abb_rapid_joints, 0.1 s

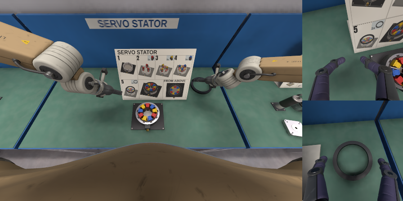R joints 92 46 -124 99 -35 -36 -127, 521 -354 69, 61 -9 -79, -15 -99 0, 126, tips 0 -74 146, 0 75 147. L joints 109 28 -124 130 -59 -30 -94, 392 199 132, 45 -8 -89, -18 -98 -1, 38, tips 0 28 146, 0 -27 146. Torso joints 548. Base. Head 0 60. Camera 86 -1 580, 50 0 -87, 0 -100 0
T_ROB_R: MoveAbsJ [92.0,46.0,-123.9,99.3,-35.1,-36.4,-127.4], vmax, fine, tool0;
T_ROB_R: g_MoveTo 126.1;
T_ROB_R: Set_thumb [0.0,-74.4,146.2];
T_ROB_R: Set_index [0.0,74.5,146.5];
T_ROB_L: MoveAbsJ [109.2,27.6,-123.7,130.2,-59.1,-30.2,-94.0], vmax, fine, tool0;
T_ROB_L: g_MoveTo 37.9;
T_ROB_L: Set_thumb [0.0,27.7,146.2];
T_ROB_L: Set_index [0.0,-26.7,146.1];
Set_torso [547.8];
Set_base [0.0,0.0,0.0];
Set_head [0.0,60.0];

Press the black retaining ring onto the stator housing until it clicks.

T_ROB_R: MoveAbsJ [92.0,46.1,-123.8,99.4,-35.1,-36.5,-127.5], vmax, fine, tool0;
T_ROB_R: Set_thumb [0.0,-75.0,146.1];
T_ROB_R: Set_index [0.0,74.4,146.6];
T_ROB_L: MoveAbsJ [105.5,47.4,-123.3,131.2,-50.2,-40.3,-117.7], vmax, fine, tool0;
T_ROB_L: g_MoveTo 37.7;
T_ROB_L: Set_index [0.0,-27.2,146.1];
